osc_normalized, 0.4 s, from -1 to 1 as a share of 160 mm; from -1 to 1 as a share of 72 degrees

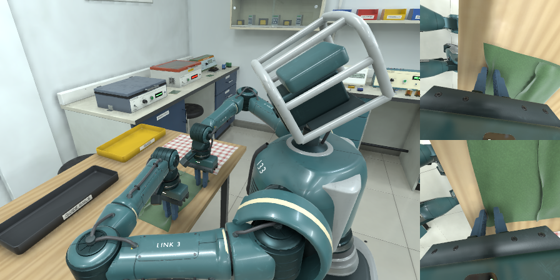R 368 -112 13, 1 0 -100, 100 -3 1, 18. L 384 72 13, 1 -1 -100, 100 -2 1, 15. Base. Camera 29 546 578, 37 -81 -46, -91 -42 0

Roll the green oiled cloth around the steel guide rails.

[0.035, 0.002, 0.011, 0.003, 0.100, -0.001, 0.81, 0.036, -0.001, 0.013, -0.002, 0.098, 0.002, 0.77, 0.000, 0.000, 0.000]
